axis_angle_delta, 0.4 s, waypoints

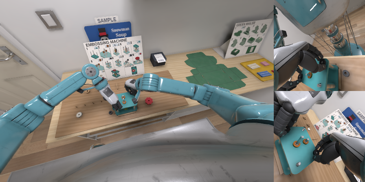R 411 -58 136, 5 1 -100, 88 48 5, 22, tips 15 28 124, 24 65 124, 6 65 125. L 343 55 137, -4 -2 -100, 78 62 -5, 23, tips 14 -27 124, 24 -65 125, 6 -65 125. Base. Camera 112 -17 624, 52 -13 -85, -24 -97 0

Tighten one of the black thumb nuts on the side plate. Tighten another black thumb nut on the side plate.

right position: 0.0 0.0 0.4; rotation: 0.00 0.01 1.00 49.2; gripper: 3.0; thumb: -0.1 -0.3 -0.1; index: 0.0 0.4 0.1; middle: 0.0 0.4 0.0
left position: 0.1 0.0 0.4; rotation: -0.01 0.00 1.00 49.3; gripper: 3.2; thumb: 0.1 0.4 0.0; index: 0.0 -0.6 0.0; middle: 0.0 -0.5 0.0
base: 0.0 0.0 0.0
